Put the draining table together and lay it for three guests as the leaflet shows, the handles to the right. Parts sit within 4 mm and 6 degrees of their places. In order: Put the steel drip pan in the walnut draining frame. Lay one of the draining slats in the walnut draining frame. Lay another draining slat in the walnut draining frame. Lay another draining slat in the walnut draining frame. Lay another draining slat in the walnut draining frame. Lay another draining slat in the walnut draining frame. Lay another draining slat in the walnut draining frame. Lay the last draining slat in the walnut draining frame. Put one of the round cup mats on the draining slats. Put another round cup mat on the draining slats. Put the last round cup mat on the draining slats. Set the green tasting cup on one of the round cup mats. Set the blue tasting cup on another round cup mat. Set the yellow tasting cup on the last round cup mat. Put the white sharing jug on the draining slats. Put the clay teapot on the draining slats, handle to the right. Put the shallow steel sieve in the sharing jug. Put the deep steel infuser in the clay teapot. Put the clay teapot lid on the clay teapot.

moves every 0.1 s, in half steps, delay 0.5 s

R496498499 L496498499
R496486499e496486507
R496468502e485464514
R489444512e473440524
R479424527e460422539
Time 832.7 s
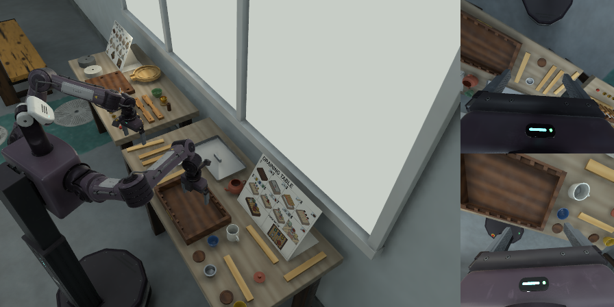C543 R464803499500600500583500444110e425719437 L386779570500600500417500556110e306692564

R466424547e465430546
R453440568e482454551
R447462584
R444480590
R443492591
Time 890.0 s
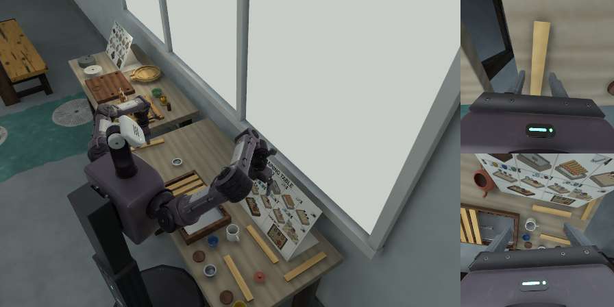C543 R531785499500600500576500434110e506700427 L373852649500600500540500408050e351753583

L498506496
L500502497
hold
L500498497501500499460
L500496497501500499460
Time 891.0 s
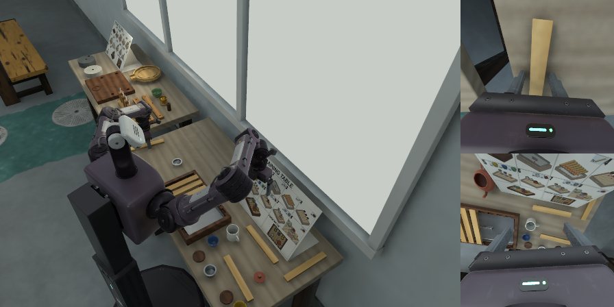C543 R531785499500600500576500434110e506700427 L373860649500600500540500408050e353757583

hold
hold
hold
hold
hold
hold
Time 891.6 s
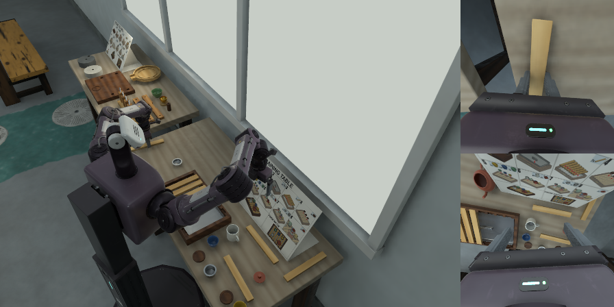C543 R531785499500600500576500434110e506700427 L373860649500600500540500408029e354757583

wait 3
L502478491
L509458481501498501500
L529444456
L547442429503498503500
L557452414504496501500
L562464406504496501500
L564474404503496503500
L566480404503496503500
L566486404503496503500e516492506
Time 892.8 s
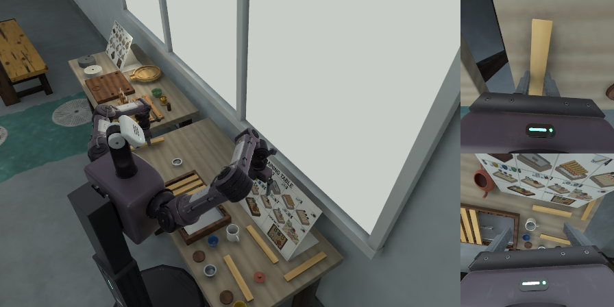C543 R531785499500600500576500434110e506700427 L376853644500600501540501409029e347753582

L566488401503496503500e526486510
L566490401503498503500
L565492403503498503500
L565494403503496503500
L566496401503496503500e576484519
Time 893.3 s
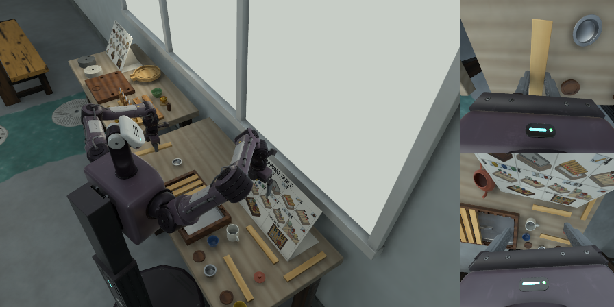C543 R531785498500600500576500434110e506700427 L394844620498600506544506410029e337750578

L565496403503496503500e589476517
L565498403503496503500e603468511
L565500403503496503500e612474503
L565498403503496503500e620472491
L565498403503496503500e624476481
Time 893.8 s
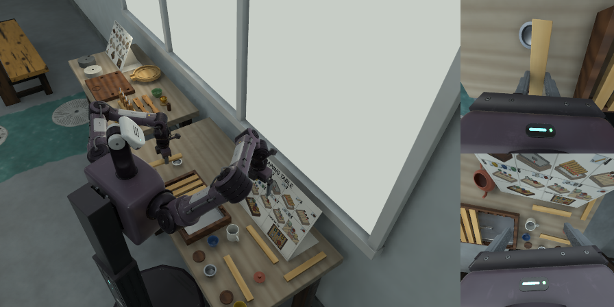C543 R531785498500600500576500434110e506700427 L412842593495599509546511412029e347747581

L564498404504496501500e627474465
L564500404504496501500e625476453
L562500406503496503500e620482440
L557502414503496503500e601490440
L548504428e583490440
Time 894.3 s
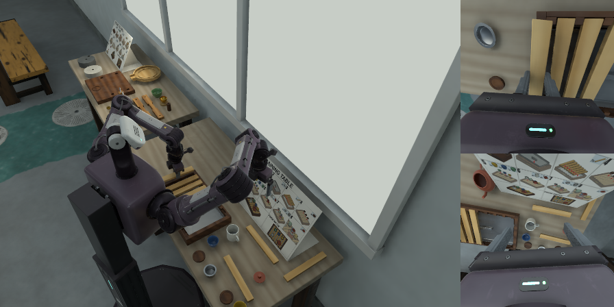C543 R531785498500600500576500434110e506700427 L431841567492599512549515414029e376740583

L532506446501498501500e558492453
L519504466e536502468
L512506481
L505506491
L501502496
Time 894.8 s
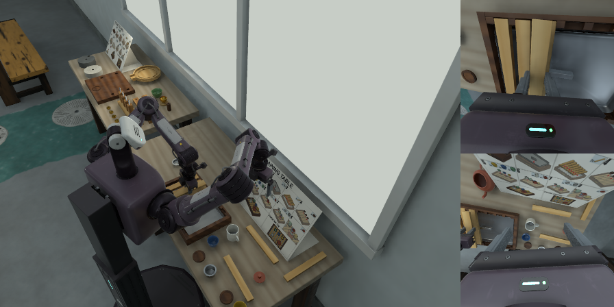C543 R531785498500600500576500434110e506700427 L449842541488598516552520417029e409734570

hold
hold
hold
hold
hold
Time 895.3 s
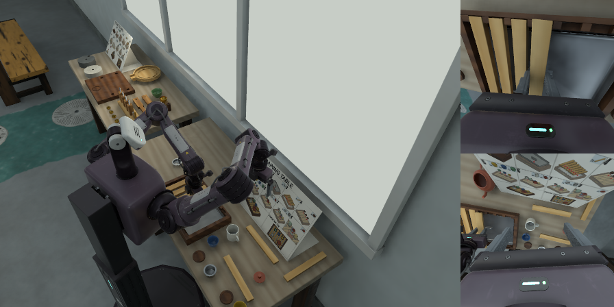C543 R531785498500600500576500434110e506700427 L455844532487598517553521418029e419734562

hold
L496500502
L495500503
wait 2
L497498500
hold
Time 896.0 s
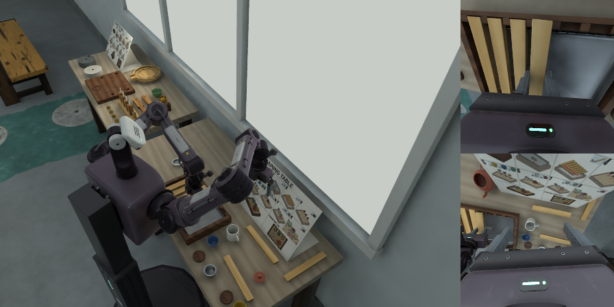C543 R531785498500600500576500434110e506700427 L455844532487598517553521418029e419734562

L497500500
L497504500
L497508500
L496510499
L496510499
L497508500
L501504501
L503502503501500499500
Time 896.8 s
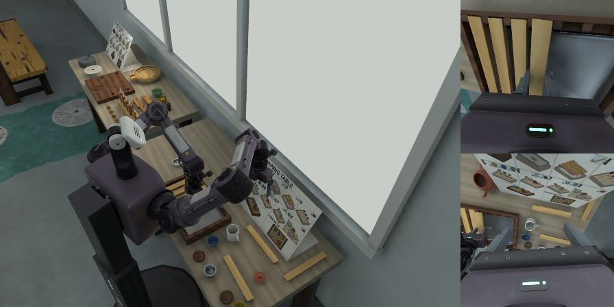C543 R531785498500600500576500434110e506700427 L455845533487598517553521418029e419735562

L501504501503500497500
L500504500502500494500
L500502497
L501500496497500497500
L501504496488500492500
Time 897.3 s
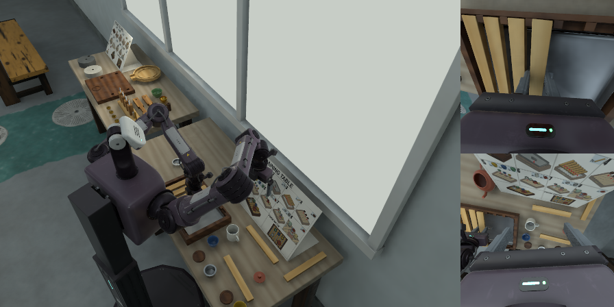C543 R531785498500600500576500434110e506700427 L455847533487598517553521417029e420736562

L497506497482500487500
L497508497479500487500
L496508499482500490500
L497504500488500492500
L496502499494500495500
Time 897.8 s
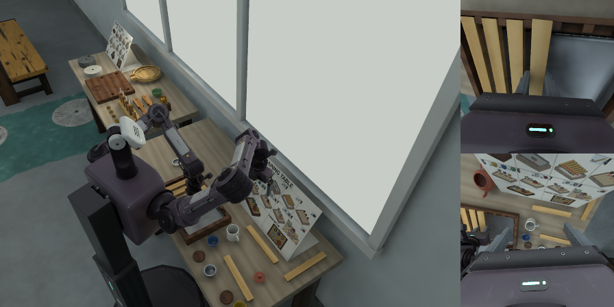C543 R531785498500600500576500434110e506700427 L456848532490598517553520418029e420737562

hold
hold
hold
L499502501500500500514
L499500501500500500508
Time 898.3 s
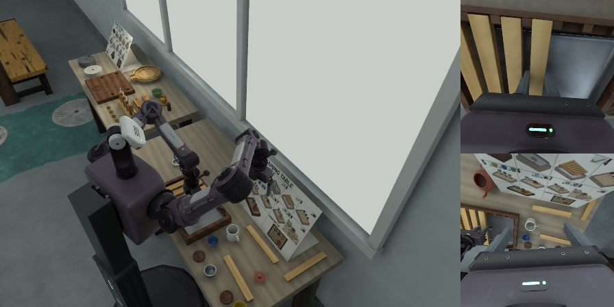C543 R531785498500600500576500434110e506700427 L455850532500600502554502416029e409739571

L497500500
hold
hold
hold
hold
hold
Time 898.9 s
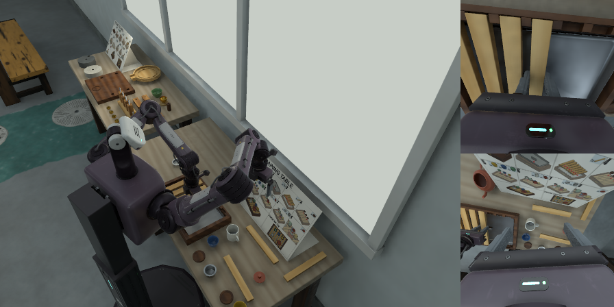C543 R531785498500600500576500434110e506700427 L455850532500600500554500416029e408739572

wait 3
R498496496
R499496492500502500500
R502494489501504501500
R505492483501506501500
R507490477501506501500e494496486
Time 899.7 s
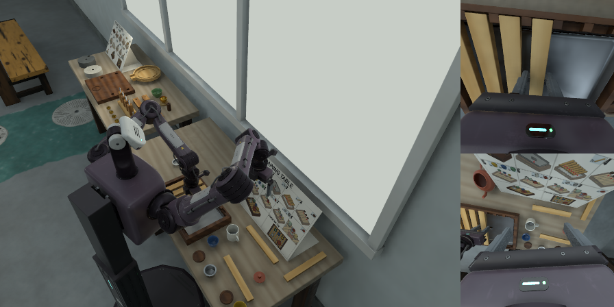C543 R531785498500600500576500434110e506700427 L455851532500600501554500416037e408739572

R507490474501508501500e491494484
R508490470503510503500e492498479
R508488464504510504500e494500473
R508488461504510504500e492502469
R506490460505512507500e492504469
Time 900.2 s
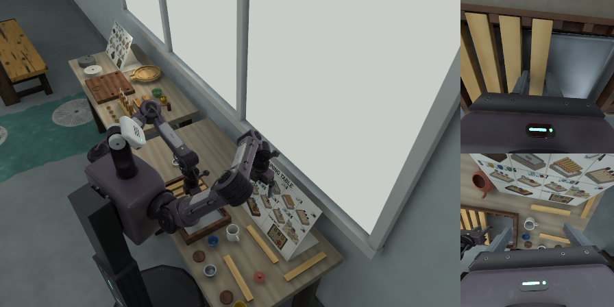C543 R533784496499600501574501432110e506701424 L455851532500600501554500416037e408739572

R503492457506514508500e491508465
R502492456506514508500e489508461
R499494453508514509500e490512459
R494498455511514512500e490516457
R490500457511512515500e490520457
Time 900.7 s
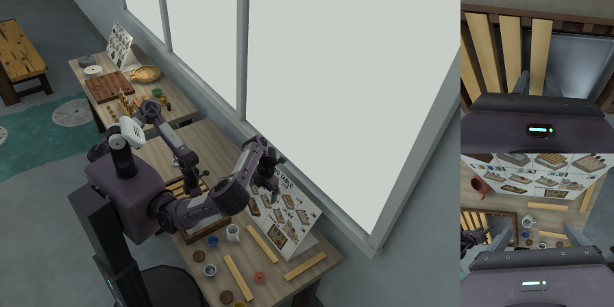C543 R536781486496600505566507425110e503700416 L455851532500600501554500416037e408739572

R485504460511512515500e492524458
R481506464514512518500e492530458
R474510469515510519500e493534459
R470512473515508522500
R466514481517504523500
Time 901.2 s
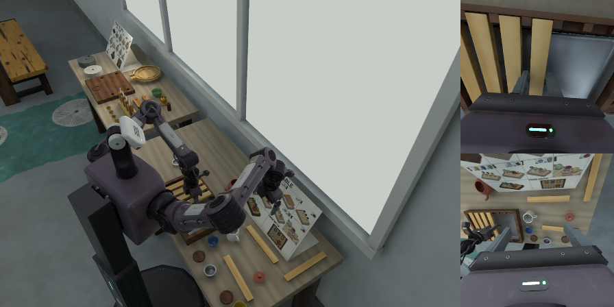C543 R536780473487598515555520419110e500704403 L455850532500600501554500416037e408739572

R461514490517502523500
R456514498518502524500
R455514506520500526500e505554473
R454514513521496524500e513560479
R455512521520494523500e518562486
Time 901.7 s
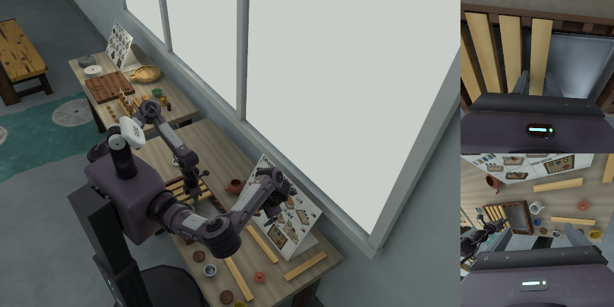C543 R532783465473592529542538418110e497713389 L455850532500600501554500416037e408739572

R455510530518494524500e524564494
R458508538517492523500e531566504
R463506548515492519500e535562515
R466504553514490518500e541560523
R465500557511488515500e546554533
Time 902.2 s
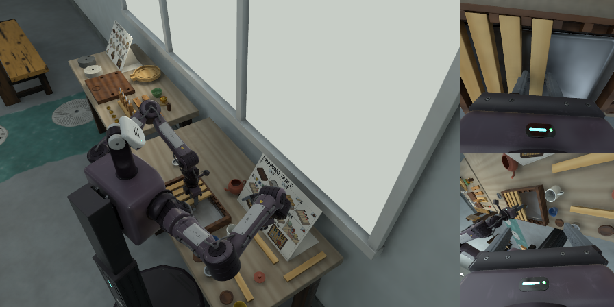C543 R520787466451574546529564429110e497728380 L455850532500600501554500416037e408739572

R465498560506488511500e547548544
R466498563503486508500
R464496562502484504500
R461494559499484501500e540512560
R462492555496484499500e539496564
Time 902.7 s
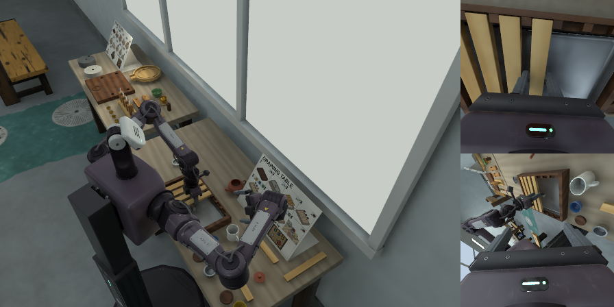C543 R511790477435557551521577440110e505745382 L455851532500600501554500416037e408739572

R462490555494482495500e540484573
R465492549491484492500e534476570
R470494540489486488500e527472566
R474494533488488484500e521460561
R480494528488490481500e512450562
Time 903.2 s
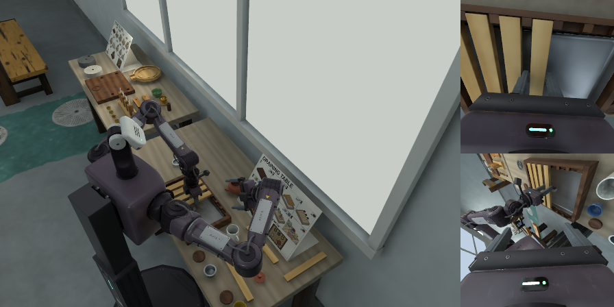C543 R501789495424551541524580445110e517754395 L455851532500600501554500416037e408739572

R489494525486490480500e509442559
R496496520486492477500e502440555
R502494515486496474500e494438549
R508492512486500474500e488434543
R515492508487502472500e482434538
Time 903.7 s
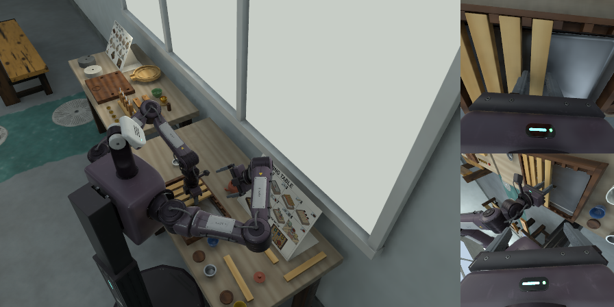C543 R493788507426562524540571442110e525747413 L455851532500600501554500416037e408739572

R520490504488502471500e478436534
R526486501488504471500e474436533
R530482500488506471500e470436527
R534480498490508472500e467440522
R535478494491510474500e466446518
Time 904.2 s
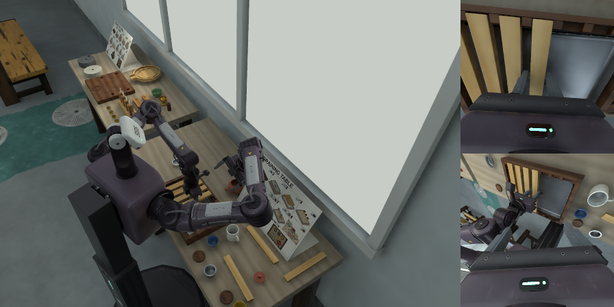C543 R494786512441580511557551436110e524730426 L455850532500600501554500416037e408739572

R535476494491510474500e465450515
R535474491493510475500e464454514
R533472489494510476500e465458509
R532472491494510479500e466464508
R529472491497510482500e469468508
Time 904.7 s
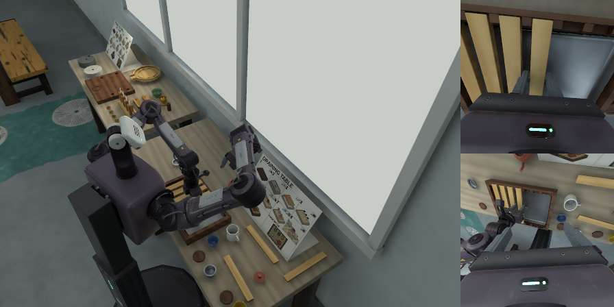C543 R503782512465594504564527428110e517713432 L455851532500600501554500416037e408739572

R525474490496510483500e472472505
R522476490498508485500e475476507
R518480492498508487500e479482506
R514482491498506490500e482486505
R509486492499504492500e488490505
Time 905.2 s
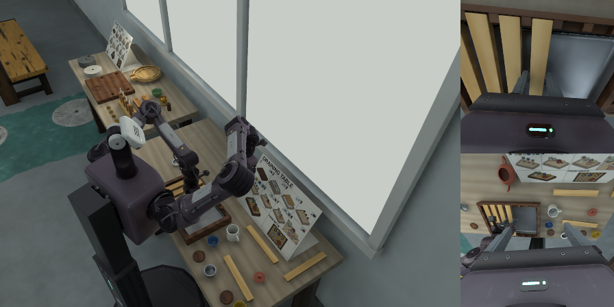C543 R514775509486599501560509421110e507701434 L455851532500600501554500416037e408739572

R505490497500502494500e492494506
R501494499e496496507
hold
hold
hold
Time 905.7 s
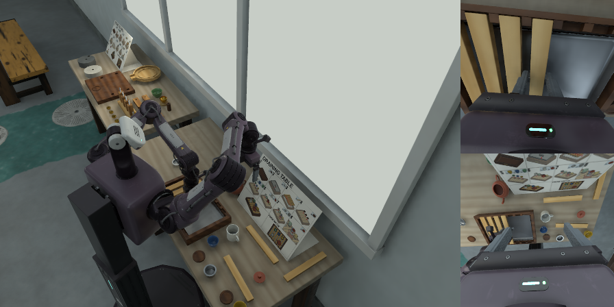C543 R520770507498600500555501416110e501695433 L455851532500600501554500416037e408739572

hold
R496498499
hold
R496498499
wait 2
R501498490500490500500e508506499 L497478500
R507502480500476500500e515514489 L497454503
R515516465500460500500 L493428507
R521532455500446500500 L487408518e455444508
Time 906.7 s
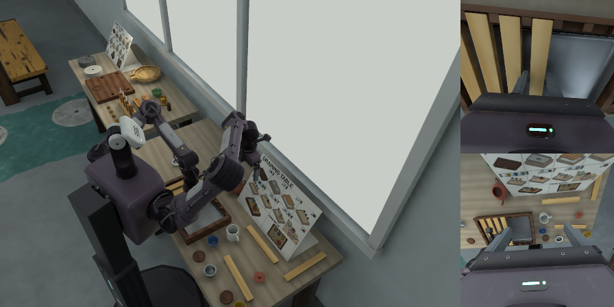C543 R520769507500600500554500416110e499694433 L455851532500600501554500416037e408739572

R524552452500438500500e531532466 L478402534e438438509
R525572450500438497460e542548465 L470404546e426444512
R525584450499438499460e546558463 L465410557e416454511
R525586450500436500460e546568463 L460418566e413462508
R525590450500436500500e542574462 L456424573e412470505
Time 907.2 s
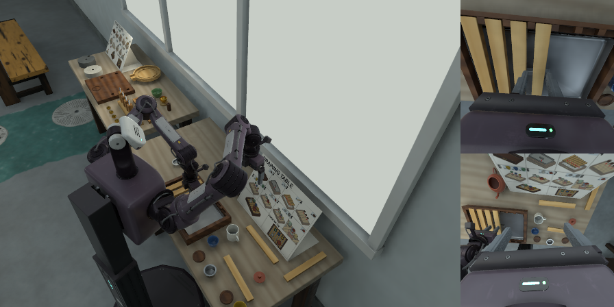C543 R523771501500600500572500431110e502696429 L455839534501600501554500416037e405734572

R525592450500438497460e536576465 L454430576e416478501
R524594452500440497460e529578467 L452436581e423470488
R523596456500444500471e522574472 L451440585e431468481
R520598459500448500500e517568478 L450442587e438480485
R519602463500454497500e513562482 L449446588e446482482
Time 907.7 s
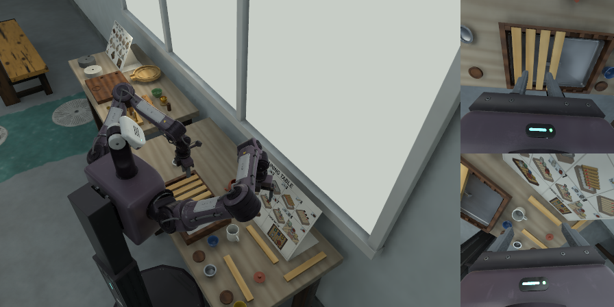C543 R531791489499600500598501479102e512710417 L447816547501600501554500416037e383719575

R514604472500464497500e512558492 L449450588e458478478
R509602478500474500500e513552501 L450452587e469482481
R503592487500484500500e512542508 L454460579
R501578496e512536516 L460470566
R499558499501498499500e509524516 L472482547
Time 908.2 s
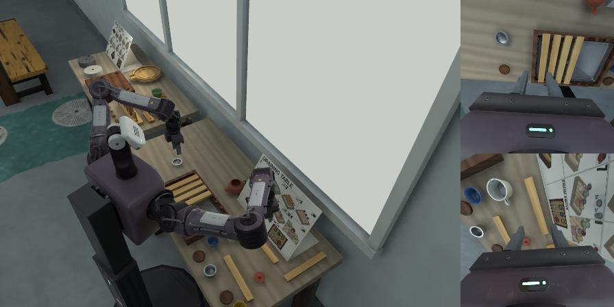C543 R539821475500600500593500538047e519731407 L433796572501600500554500416037e361712572

R499538499e506518514 L479492530
R497522500e505514510 L488496513
R497512500e503510505
R499504499
hold
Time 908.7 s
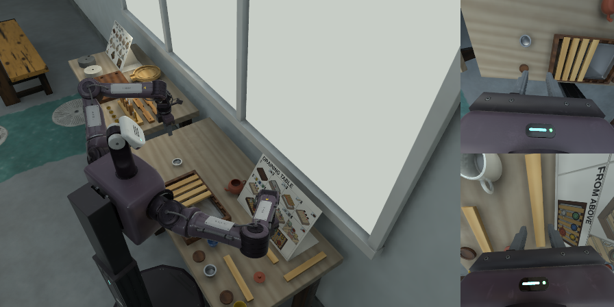C543 R541846471500600499585501553044e522745407 L421786593501600500554500416037e351709568

hold
hold
R499510501
R500522503
R501528501e506516514
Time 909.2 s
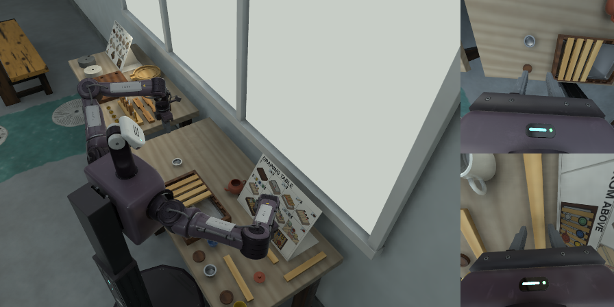C543 R541851471500600500585500553044e523748408 L420785595500600500554500416037e350709568

R500528500e505520507
R499522499e505518510
R497514500e503510508
R497508500e503508508
Re502506504
R499500499
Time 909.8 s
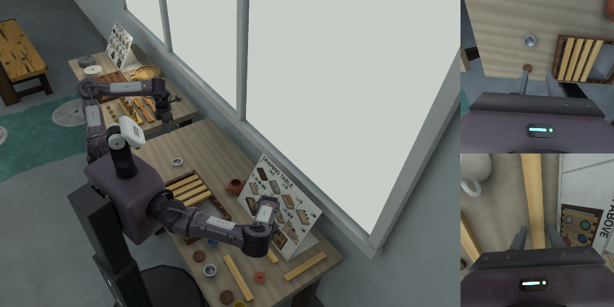C543 R541855472500600500584500553044e524750410 L420785595500600501554500416037e350709568

hold
R499498499500502500460
R499498499500502500460
R499498499500500500460
hold
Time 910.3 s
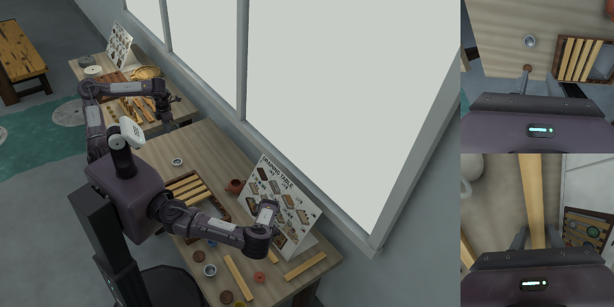C543 R541860472500600500585500553044e524753410 L420785595500600501554500416037e350709568

R497498500500500500463
hold
hold
hold
hold
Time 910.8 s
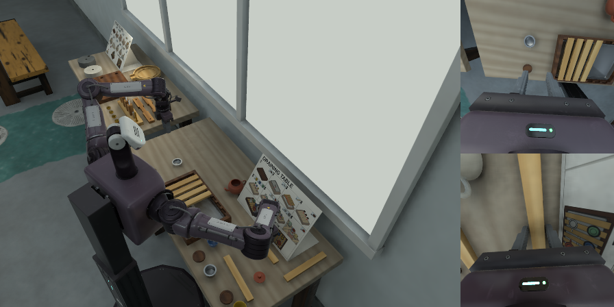C543 R541860472500600500585500553037e524753410 L420785595500600501554500416037e350709567

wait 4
R500496500
hold
hold
R499498499
hold
R499494499
R494476500501498499500
R490454505501496499500
R477430511501488499500
R458414524501476499500
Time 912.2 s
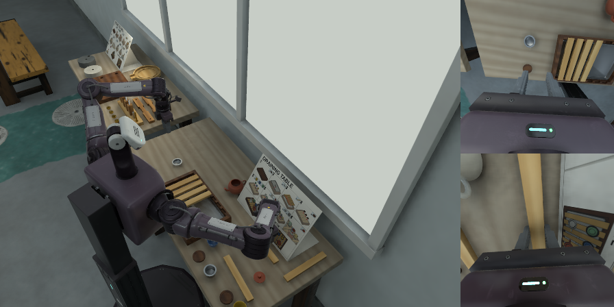C543 R541860472500600500585500553029e524753410 L420785595500600501554500416037e350709567

R436422539503464497500
R420436552503456497500
R409454561504450496500
R403470564505446497500e518476556
R399482563507444498500e518476561
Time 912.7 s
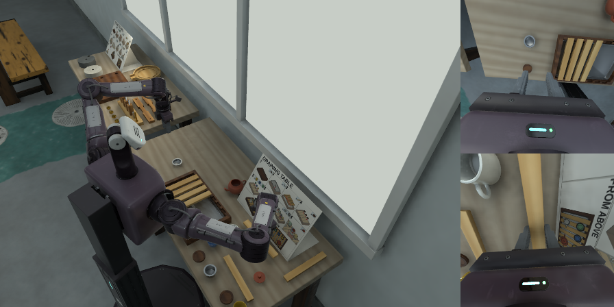C543 R539850474501600501582499557029e523751407 L420785595500600501554500416037e350709567

R399488563508444499500e516482570
R397494561507442501500e515488580
R399498563507442501500e510492592
R398500564509444502500e503490596
R396504563509444502500e496496601
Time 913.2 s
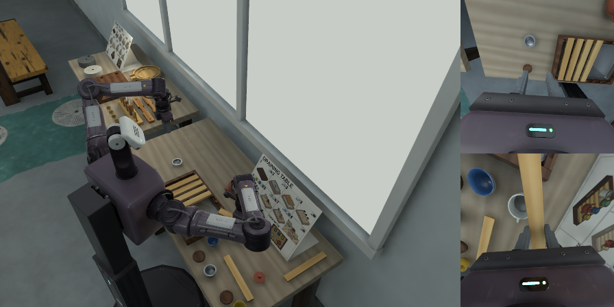C543 R515835490503600506546493588029e525747414 L420785596500600501554500416037e350709567

R397508561507444504500e490500601
R402514560507446504500e483506600
R414520552507452504500e480512586
R427526543504460504500
R452526527503474503500
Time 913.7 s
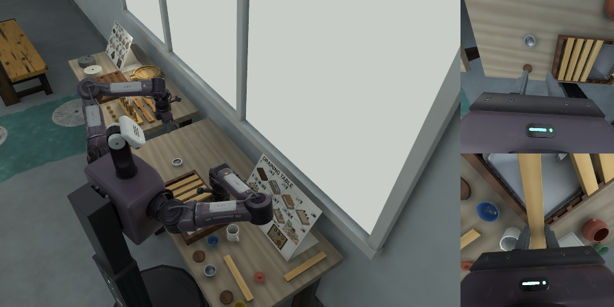C543 R487834507497599513493486599029e528743437 L420785596500600501554500416037e350709568

R472524513503486503500
R489520504
R497512500501498501500
hold
R500500497
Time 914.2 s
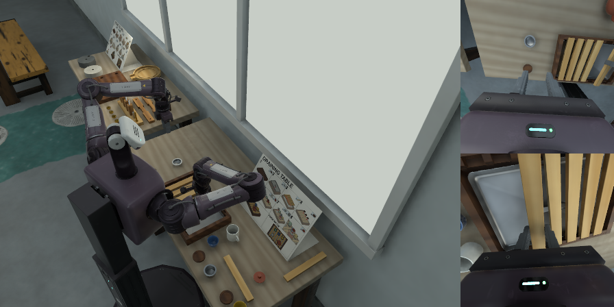C543 R464839521488598515453481586029e523745463 L419785596501600500554500416037e350709567

hold
hold
hold
hold
hold
R503500497
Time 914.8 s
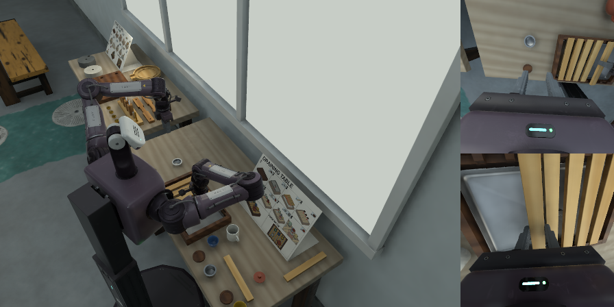C543 R460844523486598515448480583029e521748467 L419785596501600500554500416037e350709567

hold
R501498496
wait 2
R500500497
R500504497
R498508496
R498510496
R500510497
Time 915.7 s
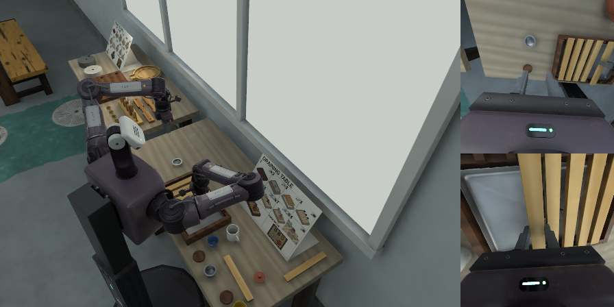C543 R461844523486598515448480583029e522748467 L419785596501600500554500416037e350709567

R500510497
R501508499
R506502500
R506500500501500499500
R503504500503500497500
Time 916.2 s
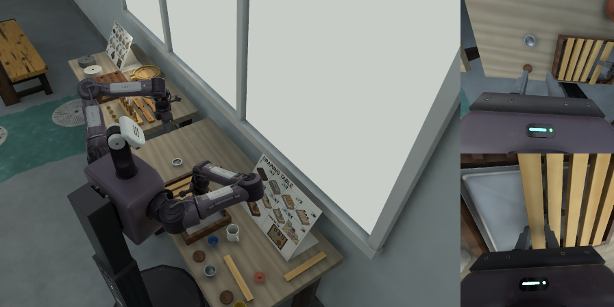C543 R461846523486598515448480583029e522749467 L419785596501600500554500416037e350709567

R501504499502500494500
R502502494500500497500
R504502493493500496500
R501504493485500492500
R500508494481500488500
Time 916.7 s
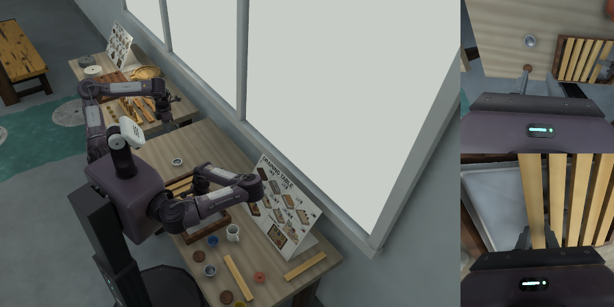C543 R462848523487598516448480583029e522750467 L419785596501600501554500416037e350709567

R498510496481500488500
R498506496485500490500
R497504497491500492500
R499502499
hold
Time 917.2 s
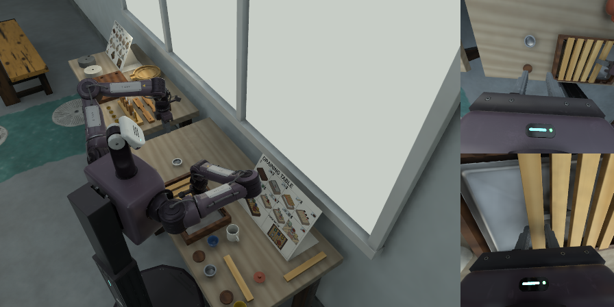C543 R462849523493599510446488584029e519750471 L419785596501600501554500416037e350709567

R500500497499500501500
hold
hold
R500502497500500500515
R500502497500500500508
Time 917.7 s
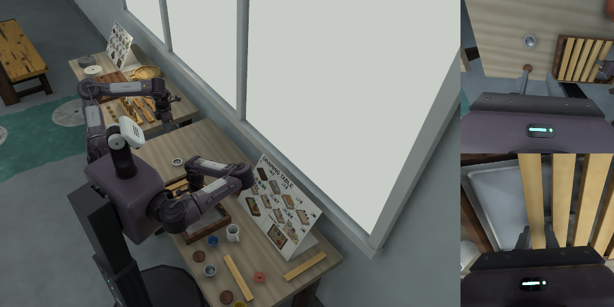C543 R462850523500600500446500584029e513749481 L419785596501600501554500416037e350709567

hold
hold
hold
hold
R500498497
hold
